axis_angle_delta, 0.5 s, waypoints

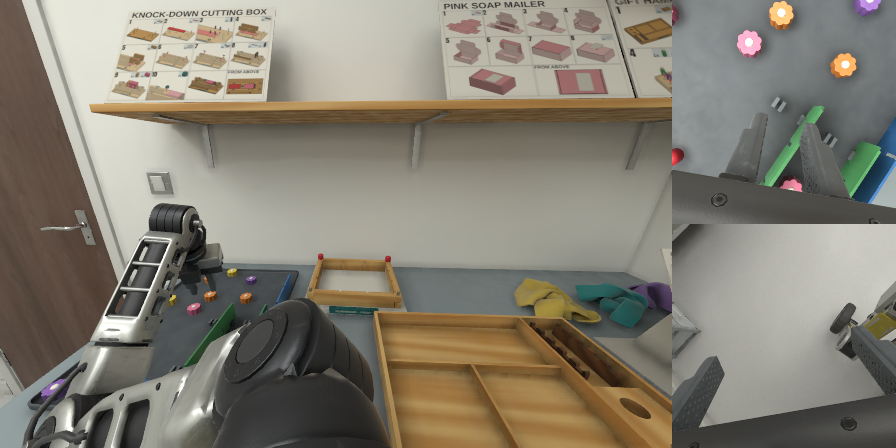R 272 -289 252, -32 -34 -88, -73 68 0, 110. L -176 606 138, -7 40 -91, 98 18 0, 30. Base. Head 80 18. Camera 56 92 448, 17 94 -31, 98 -17 0

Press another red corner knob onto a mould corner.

right position: 0.0 0.0 0.0
left position: -11.5 -9.9 -6.4; rotation: -0.69 -0.19 0.70 10.8
head: -0.1 0.0
